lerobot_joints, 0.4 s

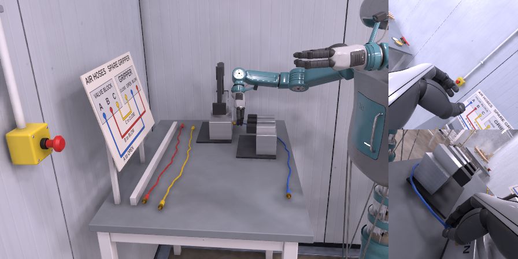R joints 56 48 -28 55 89 -94 -88, 520 -420 937, 5 -1 -100, 15 99 0, 7, tips 17 33 124, 22 55 126, 7 56 126. L joints 53 58 3 141 44 -87 130, 464 297 1363, 79 -61 -6, -61 -79 4, 26, tips 15 -26 124, 21 -67 125, 4 -67 125. Torso joints 332. Base. Camera 735 1157 1520, 0 -93 -36, -100 2 -5
{"right_j1.pos": 56.5, "right_j2.pos": 47.8, "right_j3.pos": -28.3, "right_j4.pos": 54.9, "right_j5.pos": 89.2, "right_j6.pos": -94.0, "right_j7.pos": -88.3, "right_grip.pos": 7, "right_thumb_x.pos": 16.9, "right_thumb_y.pos": 33.4, "right_thumb_z.pos": 124.5, "right_index_x.pos": 21.6, "right_index_y.pos": 54.9, "right_index_z.pos": 125.9, "right_middle_x.pos": 7.2, "right_middle_y.pos": 56.1, "right_middle_z.pos": 126.3, "left_j1.pos": 52.8, "left_j2.pos": 57.6, "left_j3.pos": 2.9, "left_j4.pos": 141.2, "left_j5.pos": 43.7, "left_j6.pos": -86.7, "left_j7.pos": 129.8, "left_grip.pos": 27, "left_thumb_x.pos": 15.2, "left_thumb_y.pos": -26.4, "left_thumb_z.pos": 124.4, "left_index_x.pos": 21.1, "left_index_y.pos": -67.4, "left_index_z.pos": 125.5, "left_middle_x.pos": 4.3, "left_middle_y.pos": -67.1, "left_middle_z.pos": 125.4, "t1.pos": 332.1, "forward.pos": 0.0, "left.pos": 0.0, "turn_left.pos": 0.0}

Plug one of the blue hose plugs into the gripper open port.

{"right_j1.pos": 57.2, "right_j2.pos": 47.4, "right_j3.pos": -28.5, "right_j4.pos": 54.0, "right_j5.pos": 88.9, "right_j6.pos": -94.1, "right_j7.pos": -88.6, "right_grip.pos": 20, "right_thumb_x.pos": 14.7, "right_thumb_y.pos": 28.8, "right_thumb_z.pos": 124.5, "right_index_x.pos": 21.0, "right_index_y.pos": 65.0, "right_index_z.pos": 126.0, "right_middle_x.pos": 4.6, "right_middle_y.pos": 65.4, "right_middle_z.pos": 125.8, "left_j1.pos": 52.6, "left_j2.pos": 57.6, "left_j3.pos": 3.1, "left_j4.pos": 141.2, "left_j5.pos": 43.8, "left_j6.pos": -86.6, "left_j7.pos": 129.8, "left_grip.pos": 27, "left_thumb_x.pos": 15.2, "left_thumb_y.pos": -26.8, "left_thumb_z.pos": 124.0, "left_index_x.pos": 21.0, "left_index_y.pos": -67.1, "left_index_z.pos": 125.6, "left_middle_x.pos": 4.2, "left_middle_y.pos": -67.3, "left_middle_z.pos": 125.4, "t1.pos": 332.1, "forward.pos": -0.4, "left.pos": 0.1, "turn_left.pos": 0.0}
